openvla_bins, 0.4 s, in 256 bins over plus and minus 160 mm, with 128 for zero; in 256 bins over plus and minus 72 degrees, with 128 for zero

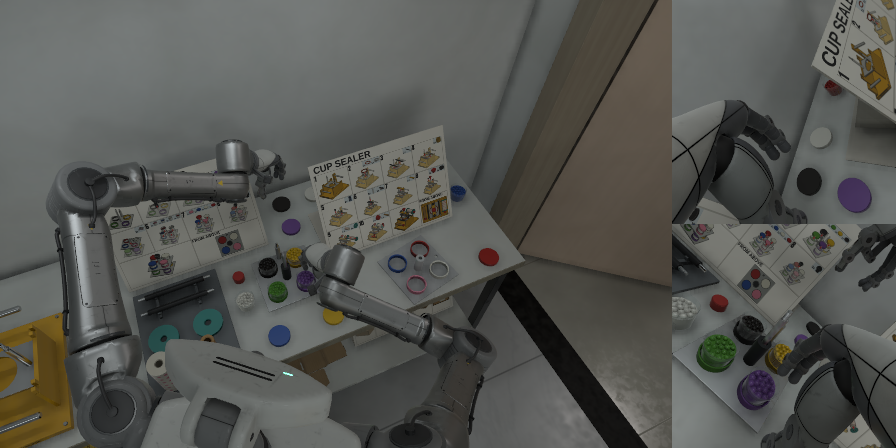R -53 139 1259, 1 57 82, -55 -68 48, 66, tips 12 10 134, 25 92 135, 7 92 135, -11 43 71. L -180 -110 1316, 1 59 81, -40 74 -53, 65, tips 12 -10 134, 25 -91 135, 7 -91 135, -11 -43 71. Base. Camera 1203, -1 -59 -81

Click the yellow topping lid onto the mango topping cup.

155 178 127 128 114 109 161 128 128 128 128 128 128 128 128 128 128 128 128 129 128 128 128 128 128 161 128 128 128 128 128 128 128 128 128 128 128 128 128 128 128
